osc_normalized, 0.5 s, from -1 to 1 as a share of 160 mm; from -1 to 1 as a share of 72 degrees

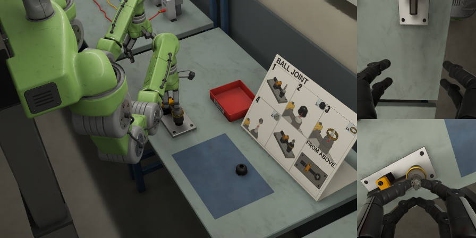R 409 212 113, -1 0 -100, -42 -91 1, 11, tips 18 -14 146, 18 14 146, -18 5 145, -18 -5 145. L 413 472 180, 0 -1 -100, -100 0 0, 90, tips 18 53 146, 18 -53 146, -18 -53 146, -18 53 146. Base. Camera -70 -1061 1260, 27 69 -67, 90 -43 -8

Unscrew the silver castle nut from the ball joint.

[-0.008, -0.034, 0.008, 0.003, 0.002, 0.286, 1.00, 0.000, 0.000, 0.000, 0.000, 0.000, 0.000, 0.000, 0.000, 0.000, 0.000, 0.000, 0.000, 0.000, 0.000, 0.000, 0.000, 0.000, 0.000, -0.42, 0.000, 0.000, 0.000, 0.000, 0.000, 0.000, 0.000, 0.000, 0.000, 0.000, 0.000, 0.000, 0.000, 0.000, 0.000]
